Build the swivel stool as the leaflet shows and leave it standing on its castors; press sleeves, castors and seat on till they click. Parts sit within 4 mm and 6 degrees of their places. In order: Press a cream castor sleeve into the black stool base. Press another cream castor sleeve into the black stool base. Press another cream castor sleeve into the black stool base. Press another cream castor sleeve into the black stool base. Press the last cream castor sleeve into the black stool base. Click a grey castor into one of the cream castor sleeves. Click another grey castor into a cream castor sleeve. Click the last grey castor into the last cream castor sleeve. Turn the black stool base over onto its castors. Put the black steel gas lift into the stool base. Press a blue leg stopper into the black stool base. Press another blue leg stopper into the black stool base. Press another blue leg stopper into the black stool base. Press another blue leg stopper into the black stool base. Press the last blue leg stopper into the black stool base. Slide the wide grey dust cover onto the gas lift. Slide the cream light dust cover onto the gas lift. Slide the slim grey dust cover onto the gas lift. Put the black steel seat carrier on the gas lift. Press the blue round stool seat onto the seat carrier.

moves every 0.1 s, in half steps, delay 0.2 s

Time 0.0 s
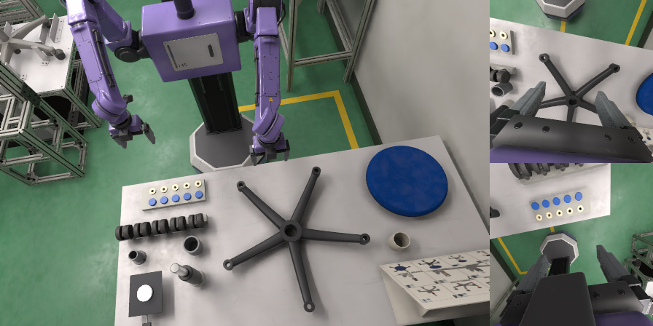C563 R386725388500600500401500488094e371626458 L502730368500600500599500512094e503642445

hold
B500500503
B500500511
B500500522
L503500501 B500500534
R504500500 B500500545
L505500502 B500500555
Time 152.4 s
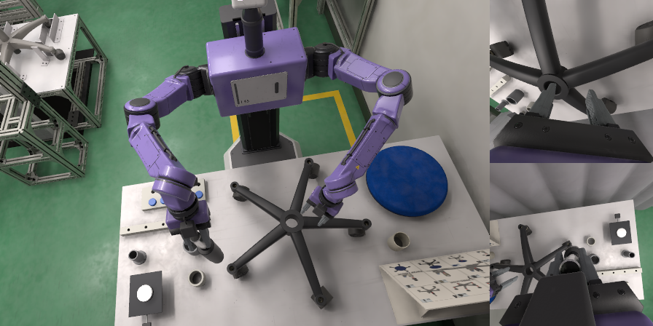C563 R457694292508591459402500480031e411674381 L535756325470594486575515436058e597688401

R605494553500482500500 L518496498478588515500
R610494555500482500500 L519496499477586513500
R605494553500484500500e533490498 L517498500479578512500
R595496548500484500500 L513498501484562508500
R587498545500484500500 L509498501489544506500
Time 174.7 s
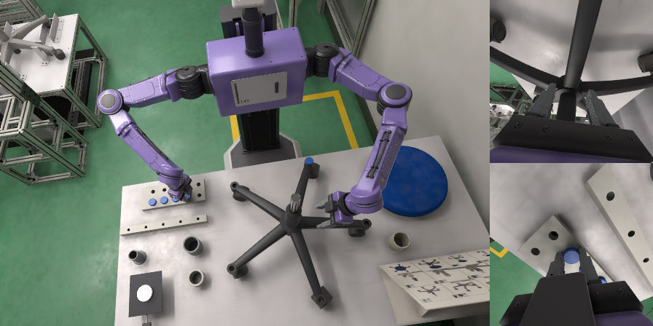C563 R413794363500600499462499408031e362712423 L541755324452587502497500400058e600701400

R560388501500508500500
R578380503502508499500
R602398505503510501500
R620428507503510501500e535456404
R625462505500510500500
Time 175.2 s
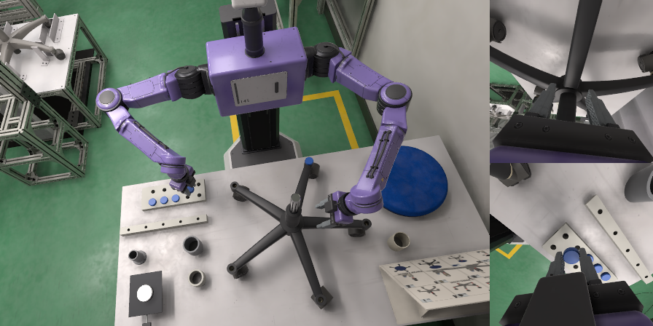C563 R423774363500600499458499409031e362710422 L541755324452587502497500400058e600701400

R619486505500508500500
R606496506499508498500
R600500506501508497500
R602500505501510497500
R604500504499510498500e575476419
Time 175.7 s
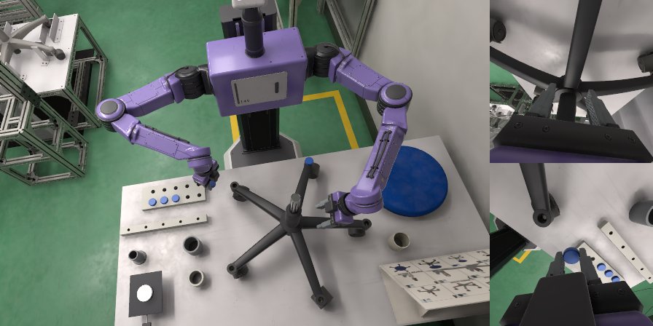C563 R448767364499600499452499413031e373700400 L541755324452587502497500400058e600701400

R592500502499510498500
R573502503499508498500
R543500501
hold
hold
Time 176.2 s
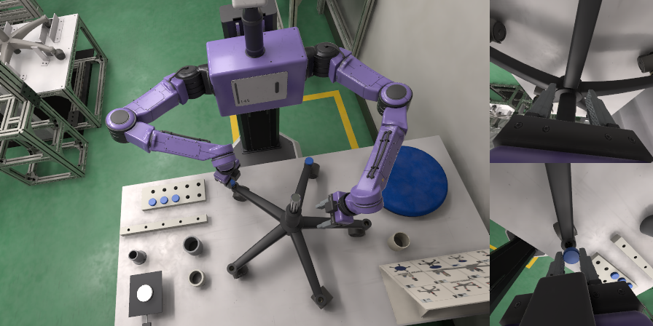C563 R464767365499600500447499415031e385696388 L541755324451587502497500400058e600701400

hold
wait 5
R500506500
R499516498
R499524498
R499524498
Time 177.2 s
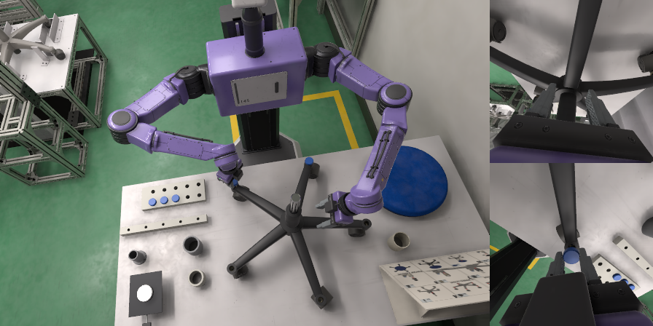C563 R466767365500600500446500416031e387695386 L541755324451587502497500400058e600701400

R500522500
R500520500
R500518500
R500518500
R500516500
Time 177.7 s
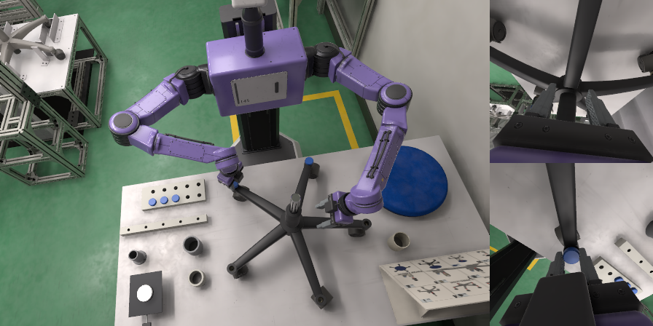C563 R466772365500600500446500416031e387697385 L541755324451587502497500400058e600701400

hold
hold
hold
hold
R500502500500500500515
hold
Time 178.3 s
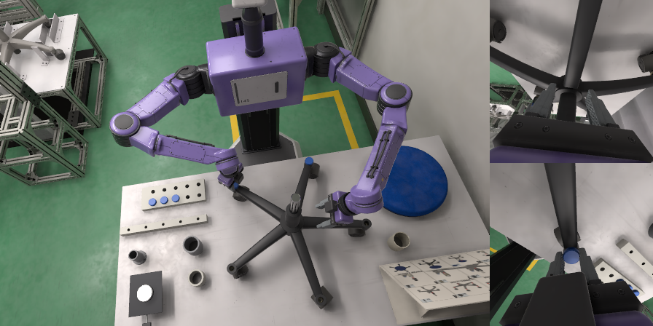C563 R466774365500600500446499416031e387698385 L541755324451587502497500400058e600701400

hold
hold
R500496500
R494474500
R480450499499498498500
R441430496497494492500
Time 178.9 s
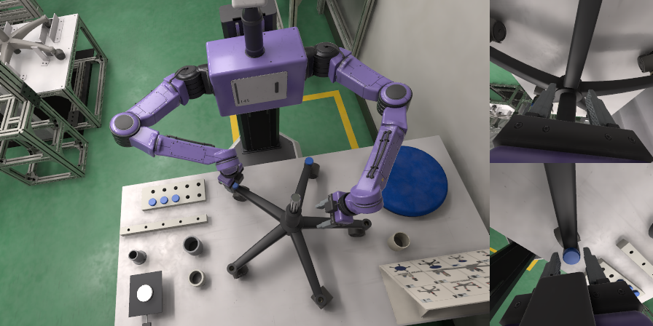C563 R466774365500600500446499416046e387698385 L541755324451587502497500400058e601701400

R400424494494490489500e399516608
R366438494493490486500
R350458493493490486500
R350478493495490487500
R361492494497490491500
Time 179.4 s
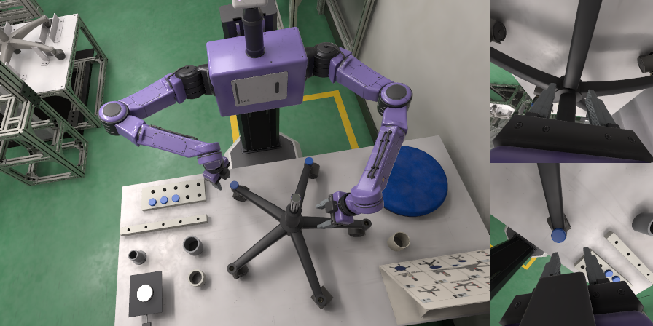C563 R453762364505600497450500414046e374698400 L541755324451587502497500400058e600701400

R379500496497492492500
R396508496496494495500
R402528495496494495500
R404554495495494493500
R409586497497492492500
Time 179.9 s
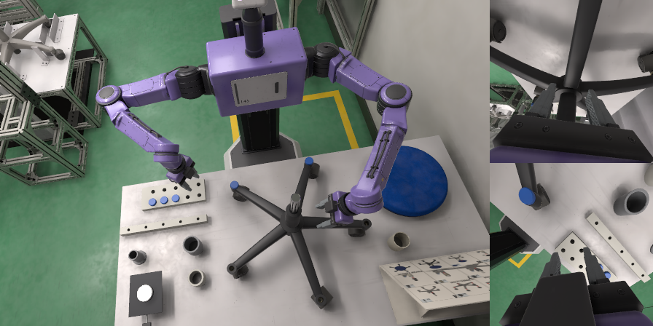C563 R426759362514599494455501411046e361711427 L541755324451587502497500400058e601701400

R420606497495494493500
R429614498495494493500
R437610498496494495500
R450590497496496495500
R463568499497496497500
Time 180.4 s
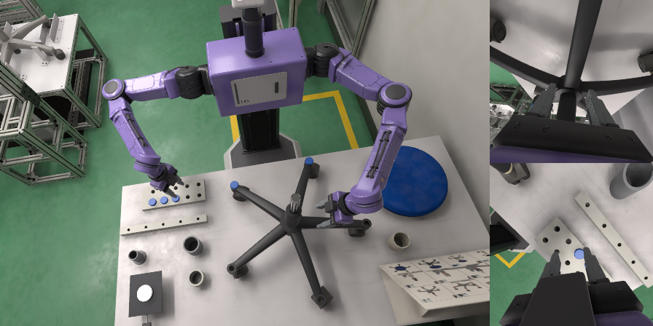C563 R408776361520598492459501409046e360718441 L541755324451587502497500400058e601701400

R478540499
hold
hold
hold
hold
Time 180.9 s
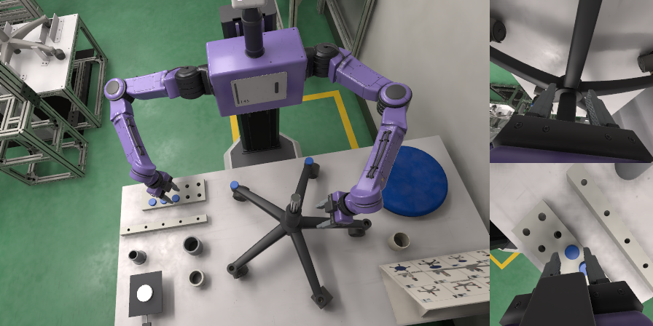C563 R401789361523597491462500408046e361720444 L541755324452587502497500400058e601701400

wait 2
R500514500 L502520499
R500530500 L501542497
R500540500 L501564497
R500538500 L500574496e495534493
R498526501e499492492 L502576499e496538495
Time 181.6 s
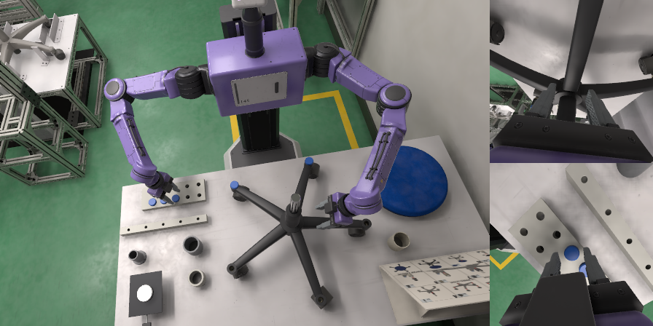C563 R401792361522597491462500408046e360719443 L541759324451587502497500400058e600702400

L502572499e498538494
L501560502e496530495
L501550502e496526495
L500532500
hold
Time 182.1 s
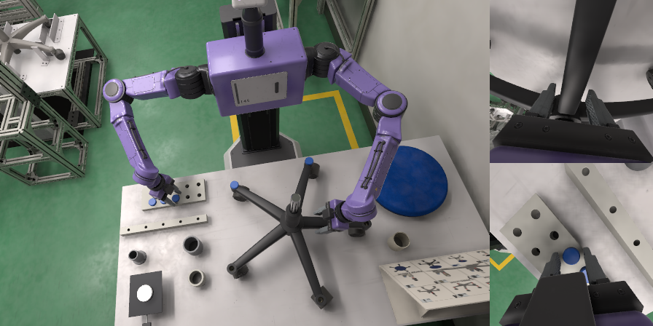C563 R400796361522597491462500408046e360718441 L541773324451587502497500400058e600709399

L500504500499500498500
L500500500
R500502500500500500460 L500500500499500498460
R500502500500500500460 L500500500500500500460
R500502500500500500468 L500500500500500500460
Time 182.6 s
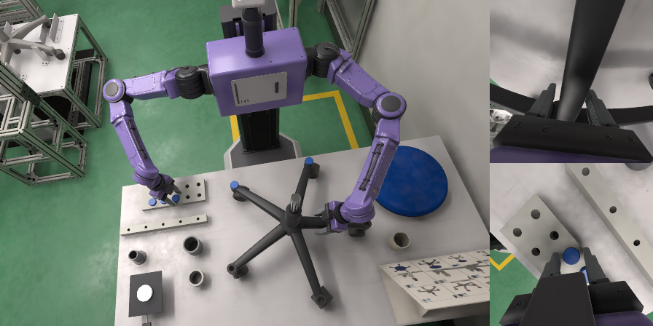C563 R400796361522597491462500408045e360718441 L541776324452588502497500400058e599711399

L499500498500500500490
L499500498500500500490
L499500498500500500490
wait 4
R502480499
R506456493
R521430475500498500500
R537416456500496500500
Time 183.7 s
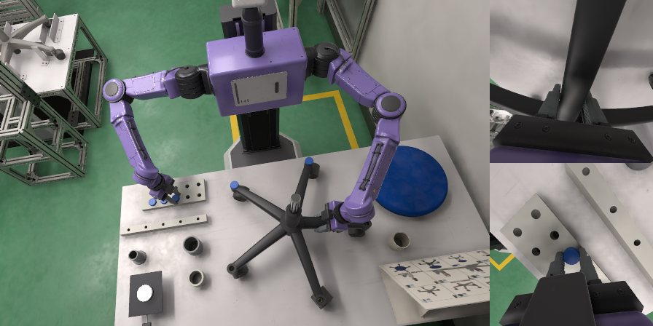C563 R401796361522597491462500408031e360718442 L541776324452588502497500400041e599711399

R556406432500494500500
R571400416500492500500
R582406404502492499500
R588420397500492500500
R583444406499492498500
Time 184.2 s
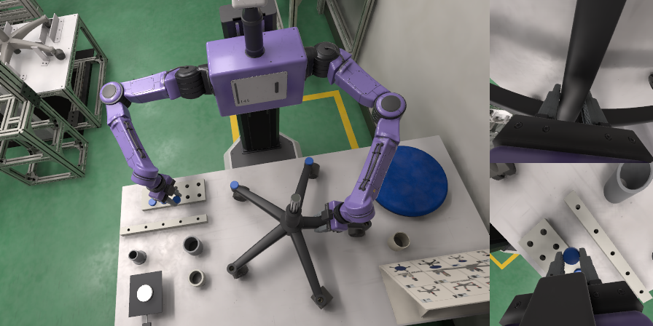C563 R410777350522597491465500406031e361711426 L541776324452588502497500400041e599711399

R573468415
R567486420499494498500
R570496417
R581500402498494501500
R593502389498492501500
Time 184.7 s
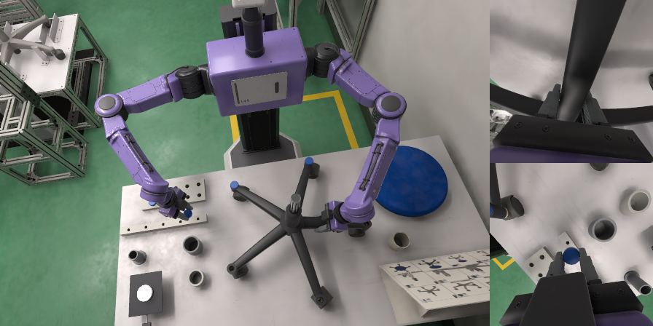C563 R424767333523597493469501405031e368702408 L541776324452588502497500400041e599711399

R600502382498492501500e609490385
R601502380497492499500
R598502385497492499500
R592502390497492499500
R586502398497492499500
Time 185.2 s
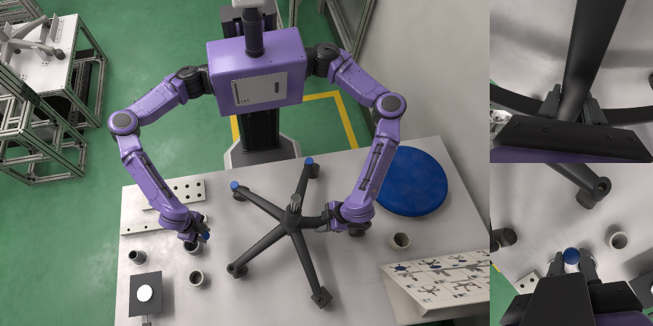C563 R443767312523597495474501403031e388697385 L541776324452588502497500400041e599711399

R578502405497492499500
R563504423
R545504443498496501500
R524504466
R508502482498498501500
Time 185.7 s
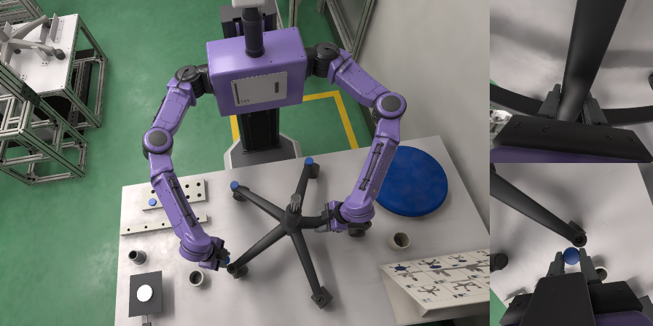C563 R462767290524597497481501402031e421704369 L541776324452588502497500400041e599711399

hold
hold
hold
R498502501
hold
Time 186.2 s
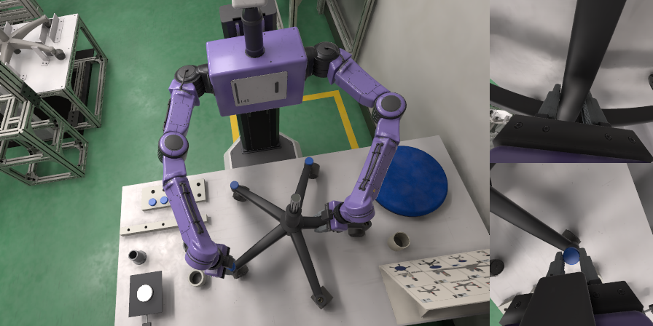C563 R464767287524597496481500402031e425705369 L541776324452588502497500400041e599711399

hold
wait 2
R499502498
R499510498
R501520497
R501526497
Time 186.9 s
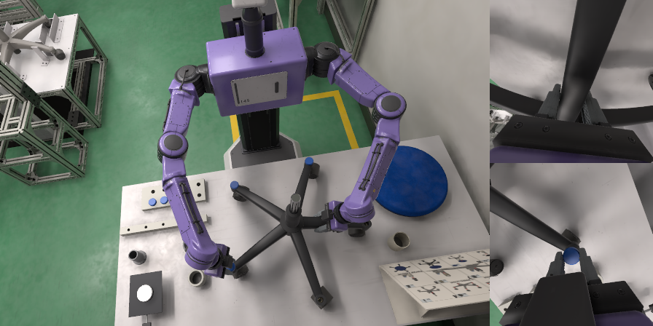C563 R464768287524597496481500402031e425705369 L541776324452588502497500400041e599711399

R501524497
R499522498
R499520498
R500520500
R500518500
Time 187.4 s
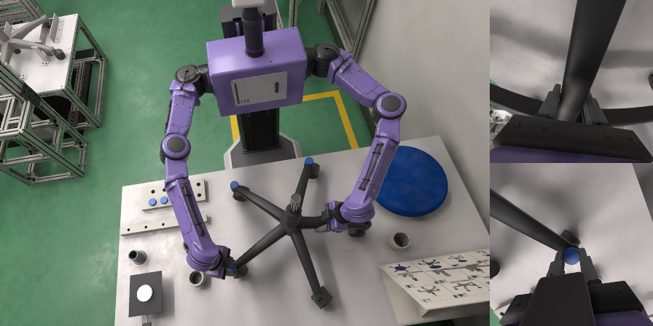C563 R464772287524597496481500402031e426708368 L541776324452588502497500400041e599711399

R500512500
hold
hold
hold
R500506500500500500515
hold
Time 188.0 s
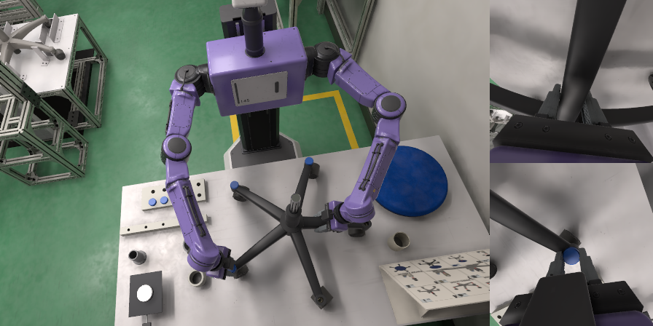C563 R464774287524597496481500402031e426709368 L541776324452588502497500400041e599711399

hold
hold
R497494499
R489478504
R474462516501502502500
R444460544502504506500
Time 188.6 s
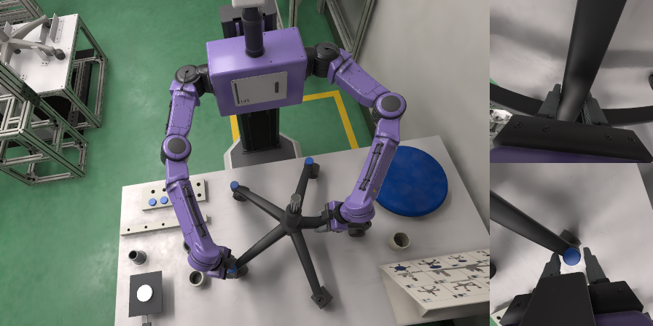C563 R464775287524597496481500402046e426709368 L541776324452588502497500400041e599711399

R413474577503508509500 L500500500500498500500
R392488601504510511500e345446559 L500500504500486500500
R386498612504510511500 L498500511498472501500
R394500607505508509500 L497500520500452500500
R407500596505506507500 L497500527501436502500
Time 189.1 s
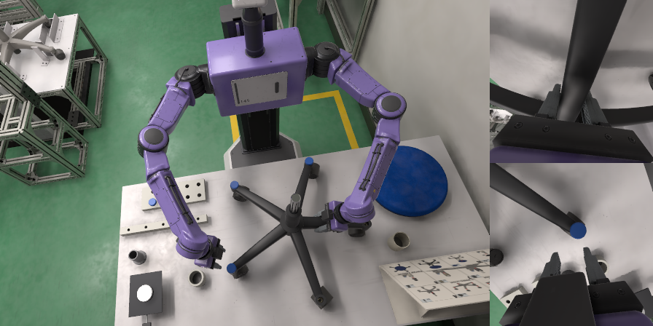C563 R452769296519598495478500403046e407699374 L541776324452588502497500400041e599711399

R422500582504506505500 L498500529503426501500
R427502574504504505500 L498500529503424501500
R420502578505506507500 L493502528503430501500e533470539
R409502589505506509500 L492502531501440502500e524474530
R411502588 L485500535501442502500
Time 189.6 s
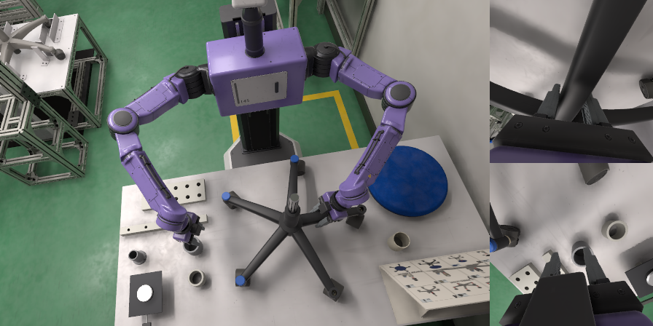C563 R433769315515599496473500404046e385695388 L540776329455588484533499406043e608706407

R419502581503504508500e435530584 L481500541501438504500
R425506574502504506500 L478500538501438504500
R424512573503506508500 L478500534499442503500
R418524579505506507500 L475502531499442503500
R414540585505506509500 L471502532501438502500
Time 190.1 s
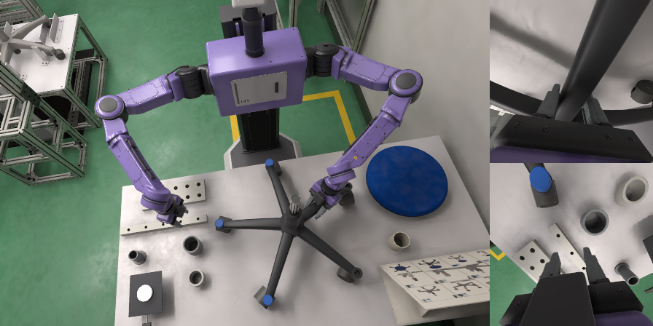C563 R417769332510599497469500405046e370699405 L538776336465588467567500426044e611699412

R414558585505506509500 L470502528501438502500
R417572582503508509500 L468502524501440502500e467482469
R423576573503508509500 L467502521500440500500e458484462
R431574568503506509500 L463502520500436500500e447484454
R443560555503504508500 L458502518500432500500e431482445
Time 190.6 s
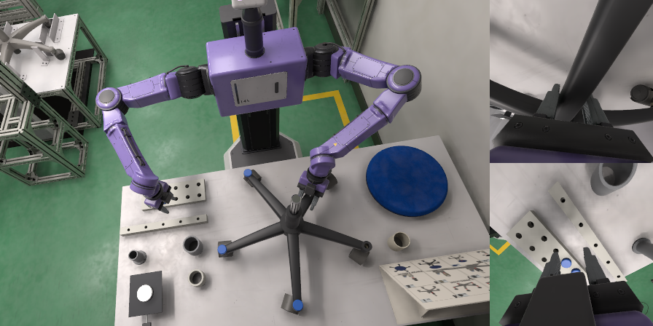C563 R400777348505600498465500406046e362711424 L532776343479588457590500456044e607693409

R458546541502504506500 L454502515500432500500
R475526524 L457502510500436500500
L460502506499440498500
L461502504499440498500
R500500500 L456502501499436498500e394484456
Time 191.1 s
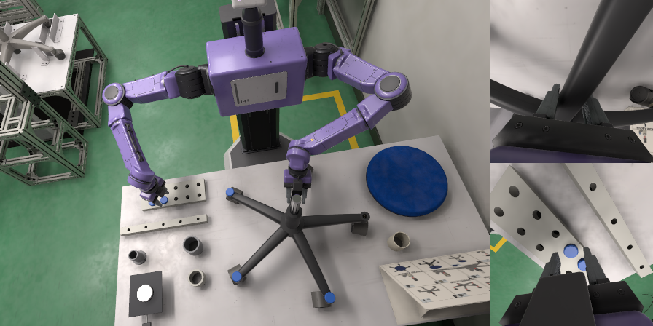C563 R389789359500600499462500408046e361719437 L523776346497588452600501496044e594689399

L452502496502430499500e387488459
L450502491502428499500e382494464
L452502486502430499500e385496472
L457502486501434497500e392500480
L463502486499440498500e405504486
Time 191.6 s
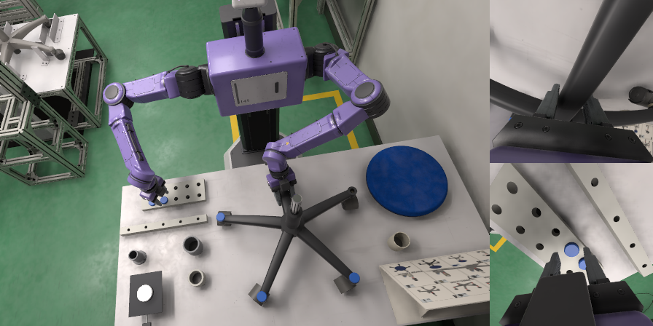C563 R388789360500600500461500408046e361719437 L514776346517588455593501537045e574686391

L467502486500448500500
L474502486500456500500
L480502486500462500500
L483502487500464500500
L487502488500468500500
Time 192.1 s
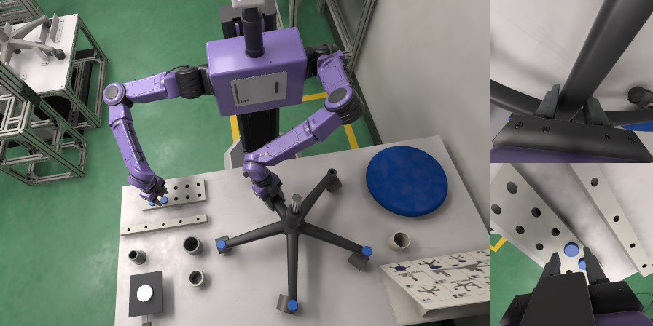C563 R388789360500600500461500408046e361719437 L506776343533588465573500568045e557686388

L491502493
L497502497499484498500
hold
hold
hold
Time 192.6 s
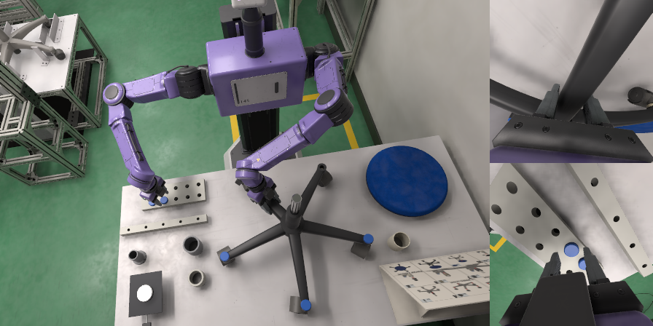C563 R388789360500600500461500408046e361719437 L503776341537588470562501578045e550687387

hold
hold
R500514500 L502502499499490498519
R498528501
R498538501
R498534501 L501494502
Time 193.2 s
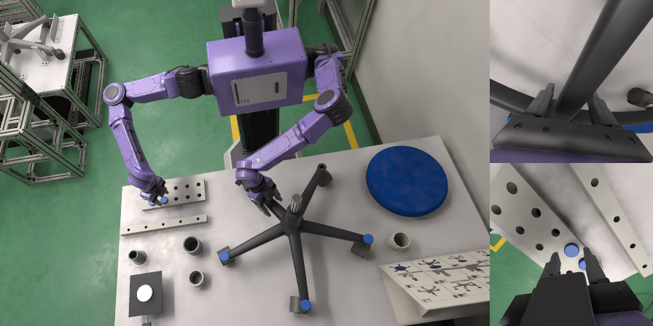C563 R388790360500600500461500408046e361719437 L503776341538588470561501579064e550687387

R500522500 L501476502e505492502
R500510500500500500500 L501452502500498500500e511478507
L500430500e515466512
R500500500500500500460 L502418499e512458515
R500500500500500500460 L500424500e510460516
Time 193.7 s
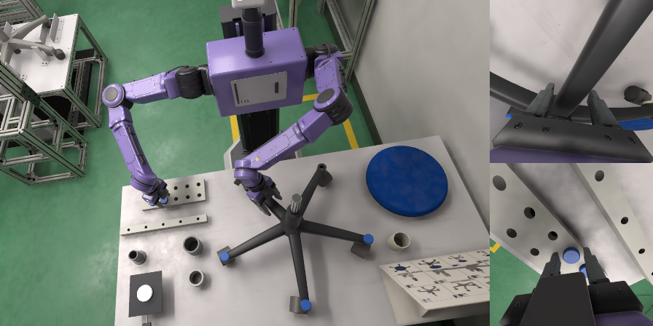C563 R388796360500600500461500408046e361719436 L503772341539587471559501581064e550686388

R500500500500500500460 L500438500e507468512
L500462500
R502500499500500500460
hold
hold
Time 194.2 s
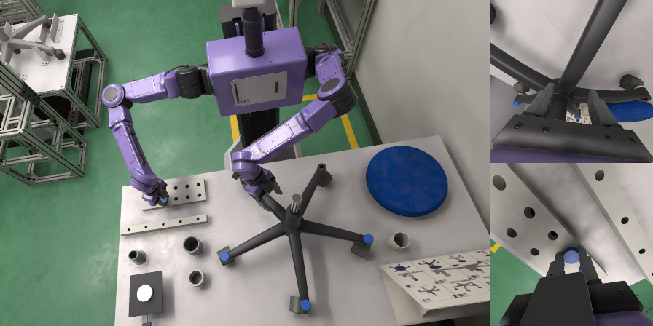C563 R388796360500600500461500408031e361718435 L503759341539588471559501581064e552679390

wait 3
L502500499
hold
L502502499
hold
hold
R501478502 L518496504505512496520
R505456502 L539494507511528490500
